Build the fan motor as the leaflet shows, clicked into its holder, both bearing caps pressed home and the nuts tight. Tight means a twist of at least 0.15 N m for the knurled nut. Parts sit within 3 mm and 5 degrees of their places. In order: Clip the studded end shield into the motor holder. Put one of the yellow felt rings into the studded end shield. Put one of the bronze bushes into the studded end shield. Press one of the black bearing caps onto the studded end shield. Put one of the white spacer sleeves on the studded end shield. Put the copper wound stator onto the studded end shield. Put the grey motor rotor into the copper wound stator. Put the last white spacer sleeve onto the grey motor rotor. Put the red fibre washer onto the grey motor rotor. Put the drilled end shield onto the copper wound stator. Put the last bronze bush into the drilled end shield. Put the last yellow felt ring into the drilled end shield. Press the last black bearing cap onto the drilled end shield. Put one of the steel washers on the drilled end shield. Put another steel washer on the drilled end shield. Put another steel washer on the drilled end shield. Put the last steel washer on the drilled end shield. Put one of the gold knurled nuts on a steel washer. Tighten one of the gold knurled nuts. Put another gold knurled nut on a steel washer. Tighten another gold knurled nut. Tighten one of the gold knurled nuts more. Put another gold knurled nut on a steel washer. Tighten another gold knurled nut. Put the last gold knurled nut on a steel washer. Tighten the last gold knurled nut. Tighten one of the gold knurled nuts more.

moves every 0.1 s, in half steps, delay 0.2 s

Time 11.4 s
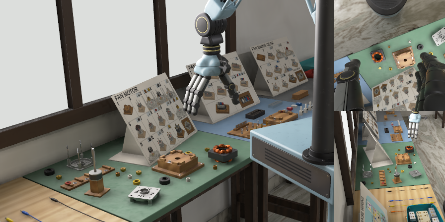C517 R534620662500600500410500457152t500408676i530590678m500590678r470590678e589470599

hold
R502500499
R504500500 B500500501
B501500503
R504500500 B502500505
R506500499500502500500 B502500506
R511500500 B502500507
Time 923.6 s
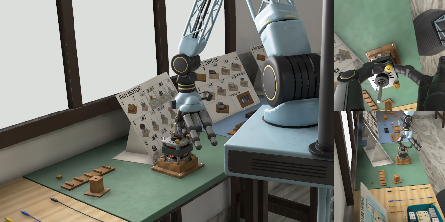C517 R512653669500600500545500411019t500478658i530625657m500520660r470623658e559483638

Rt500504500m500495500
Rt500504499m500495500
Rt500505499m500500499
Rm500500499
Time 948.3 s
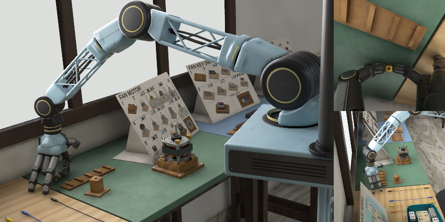C517 R393681656500600499461499408014t500479657i530614665m500517659r470614666e480542626

Ri500492505r500492505
hold
R501502502t500506497i500492505r500492505
R502498504504500498500
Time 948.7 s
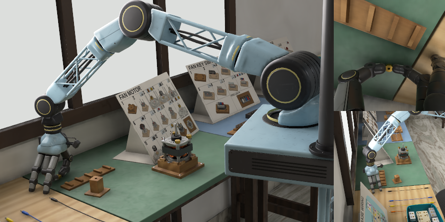C517 R393681656499600499460499408014t500479657i530610668m500517659r470610668e480542627

R503492503i500492505r500492505
R503488501i500492505r500492505
R500484500i500492505r500492504
R499484498
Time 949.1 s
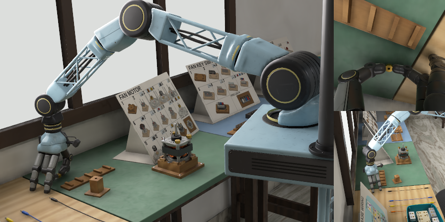C517 R393679656499600499460499408014t500479657i530605671m500517659r470604672e481540626

R499482498i500497501r500496502
R502482499i500499500r500496502
R500482500
R500484500i500498501
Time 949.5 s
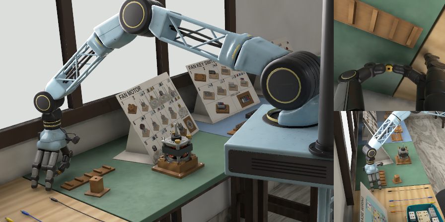C517 R393676656500600500460500408014t500479657i530598675m500517659r470597675e481537625

R500488500
R500496500
hold
hold
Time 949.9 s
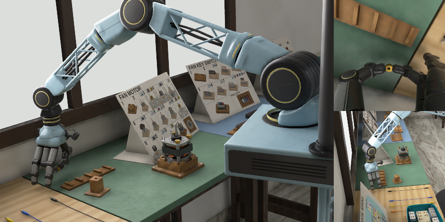C517 R393673656500600500460500408014t500479657i530596676m500517659r470595677e482536625

hold
R507482497500498500500
R517462494500496500500
R531440495500494500500
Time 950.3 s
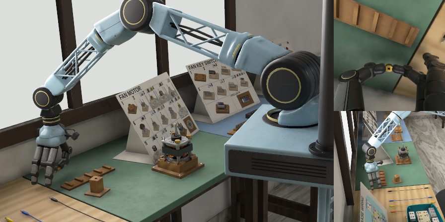C517 R393673656500600500460500408014t500479657i530596676m500517659r470595677e482535625

R545432493500492500500
R560436492500486500500
R574446493499482498500
R580452492499480498500
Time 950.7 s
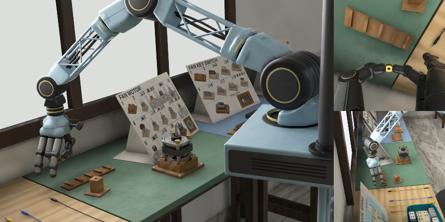C517 R401660655499600501465500406014t500479657i530596676m500517659r470595677e490519625

R582456491499478498500
R582454491499478498500
R580456492497480499500
R582460496497480499500
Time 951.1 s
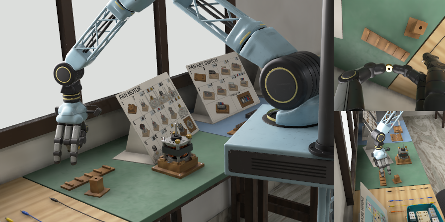C517 R418650653499600501481501402014t500479657i530596676m500517659r470595677e503503625

R583464500499478498500
R586470505499474498500
R588476510499472498500
R587482513499470498500
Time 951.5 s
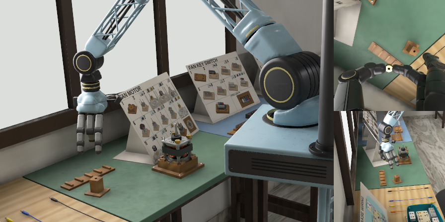C517 R435642652499600501497501400014t500479657i530596676m500517659r470595677e517492626

R588484515499470498500
R587484513499472498500
R588486515499472498500
R588490519499472498500
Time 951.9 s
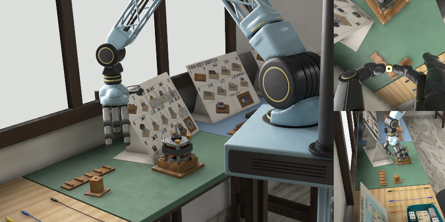C517 R454638654499600501519501402014t500479657i530596676m500517659r470595677e532484627

R588498528497472499500
R584506534497474499500
R581514538499476498500
R574524537499478498500
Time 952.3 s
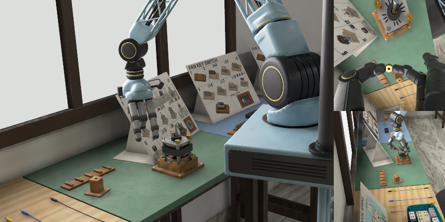C517 R473636659499600500540500408014t500479657i530596676m500517659r470595677e546480630

R566532534500482500500
R546540523500490500500
R523538512
R505524502
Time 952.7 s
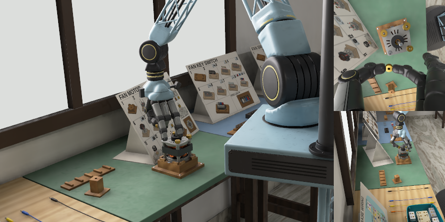C517 R489642667499600500553500415014t500479657i530596676m500517659r470595677e553483636

R502508499
hold
hold
hold
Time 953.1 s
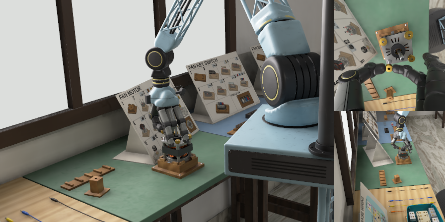C517 R490647667500600500554500416014t500479657i530596676m500517659r470595677e552484638

hold
hold
R499506498
R497510499
R497512499
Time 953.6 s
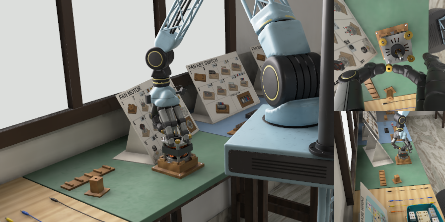C517 R490647667500600500553500415014t500479657i530596676m500517659r470595677e551484638

R500508500
hold
R499502498
hold
